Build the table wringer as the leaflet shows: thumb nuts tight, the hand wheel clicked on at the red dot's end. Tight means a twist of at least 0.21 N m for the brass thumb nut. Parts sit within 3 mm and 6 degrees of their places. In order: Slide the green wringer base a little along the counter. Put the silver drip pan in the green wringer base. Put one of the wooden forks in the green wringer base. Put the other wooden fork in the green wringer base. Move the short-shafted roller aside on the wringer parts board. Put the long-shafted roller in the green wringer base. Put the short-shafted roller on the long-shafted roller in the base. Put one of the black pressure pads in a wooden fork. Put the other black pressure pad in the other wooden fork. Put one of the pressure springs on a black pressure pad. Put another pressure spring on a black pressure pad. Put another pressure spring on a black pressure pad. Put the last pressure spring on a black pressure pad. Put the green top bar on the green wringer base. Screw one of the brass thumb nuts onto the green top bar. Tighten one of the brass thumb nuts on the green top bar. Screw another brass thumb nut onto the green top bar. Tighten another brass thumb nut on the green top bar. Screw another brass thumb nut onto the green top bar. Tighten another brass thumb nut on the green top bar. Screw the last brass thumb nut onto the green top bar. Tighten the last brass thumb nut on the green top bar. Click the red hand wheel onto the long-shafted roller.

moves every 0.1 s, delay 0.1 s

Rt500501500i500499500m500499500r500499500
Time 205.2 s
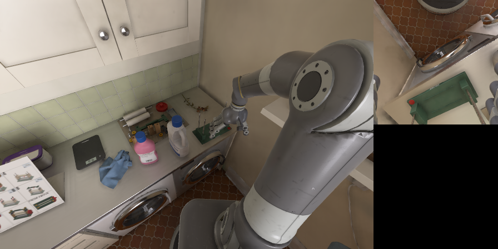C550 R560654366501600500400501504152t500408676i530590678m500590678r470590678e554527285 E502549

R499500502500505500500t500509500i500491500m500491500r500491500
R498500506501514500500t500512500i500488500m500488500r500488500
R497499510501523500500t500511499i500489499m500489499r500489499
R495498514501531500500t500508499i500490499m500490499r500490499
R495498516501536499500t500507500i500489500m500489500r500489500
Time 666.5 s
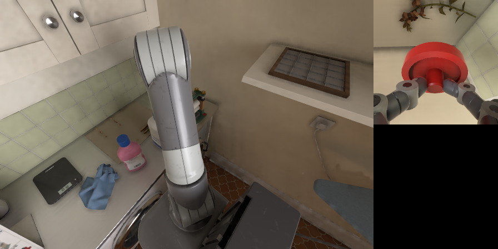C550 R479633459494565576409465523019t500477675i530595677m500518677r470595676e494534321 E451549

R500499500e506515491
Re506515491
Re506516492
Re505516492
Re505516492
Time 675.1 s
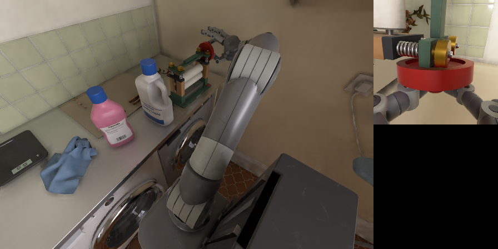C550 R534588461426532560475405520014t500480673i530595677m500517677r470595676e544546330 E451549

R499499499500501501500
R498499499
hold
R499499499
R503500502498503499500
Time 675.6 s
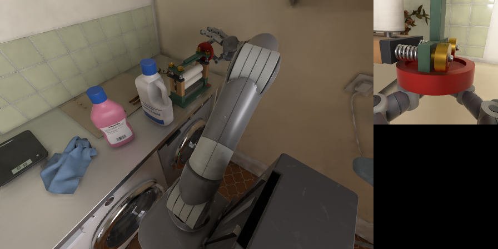C550 R534588461426531560476405520016t500479673i530595677m500518677r470595676e543546330 E451549

R507503505496506499500
R512511509498508498500t500525489m500458477
R517522511501510498500
R513531509502508499500
R507535504501504499500
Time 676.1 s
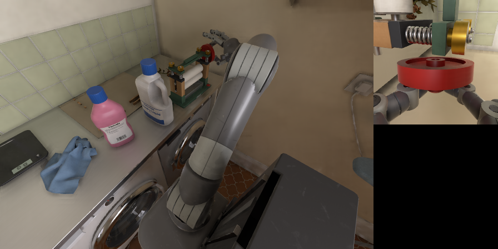C550 R541596465435534568477406525018t500478674i530595677m500519678r470595676e543546331 E451549

R504537501500502499500
R502536499
R501529498
R500522498
R500511499
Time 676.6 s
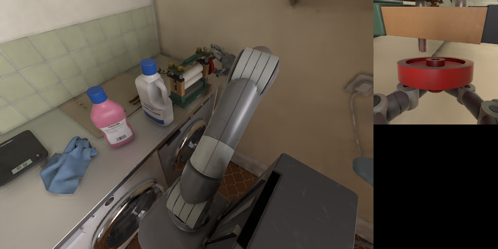C550 R542614466437535570476406525018t500478674i530595677m500519678r470595676e547550334 E451549

R500504499
hold
hold
R499498497499498501500
R499498494499496501500
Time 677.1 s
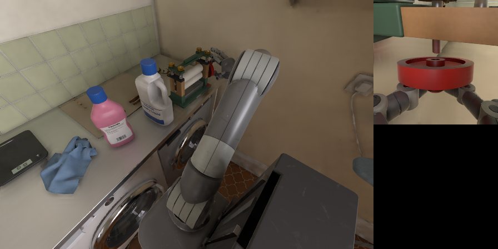C550 R542616465436535569477406526018t500478674i530595677m500519678r470595676e547551334 E451549

R500498495
R499499497500499501500
R497499497
R497500497
R497499496
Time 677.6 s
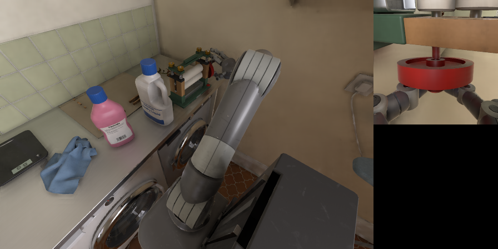C550 R541616463434534567477406525018t500478674i530595677m500519678r470595676e547550334 E451549

R497499496
R497499496
R496500496
R495500498
R494501499
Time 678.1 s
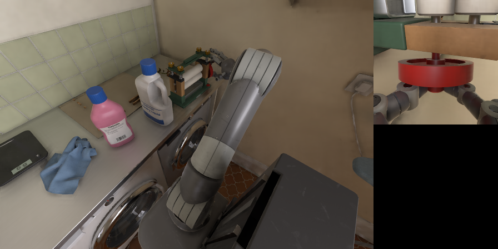C550 R540616462435534568477406525018t500478674i530595677m500519678r470595676e547549333 E451549

R494501500
R495501501499498500500m500457475
R497500502499495501500
R497501503498491502500
R498501503497490502500
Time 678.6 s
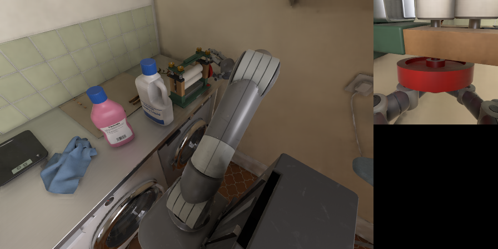C550 R538616462429535562476406526018t500478674i530595677m500519678r470595676e549553336 E451549

R499500503497489503500
R499500502497489503500
R500501502497491503500
R500500500498494502500
hold
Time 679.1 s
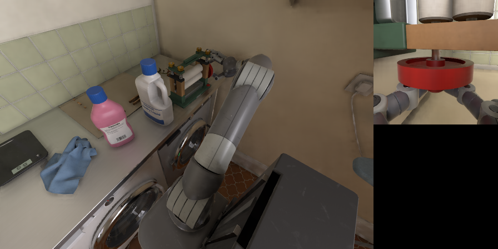C550 R537617463418534546476407527018t500478674i530595677m500519678r470595676e553564344 E451549

R501499499
hold
hold
R499499499
R496499498
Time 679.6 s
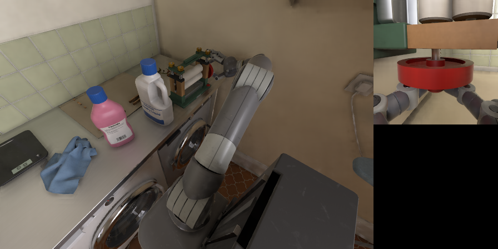C550 R537617462418534546476407526018t500478674i530595677m500519678r470595676e553564344 E451549

R495500496
R495500495
R496499495
R496499496
R496500495
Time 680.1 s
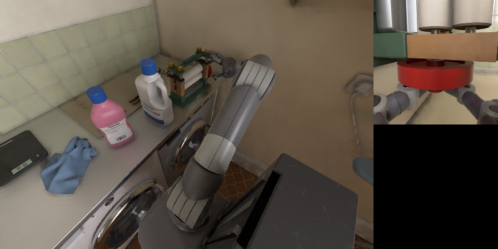C550 R535617460418534547476407526018t500478674i530595677m500519678r470595676e552561342 E451549

R495500495500499500500
R496500496
R496500496
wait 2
R497500497
R498500498
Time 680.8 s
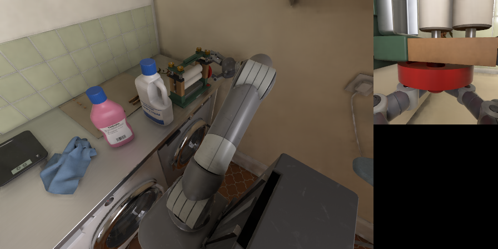C550 R535617460418534547475407526018t500478674i530595677m500519678r470595676e552561341 E451549

R499500500
R500500501
R501500502
R501500503
R502500503
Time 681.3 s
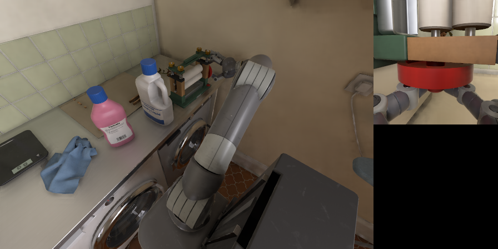C550 R536617461418534546476407526018t500478674i530595677m500519678r470595676e553562343 E451549

hold
hold
R503500502
R504500503
R504500504
R503500503
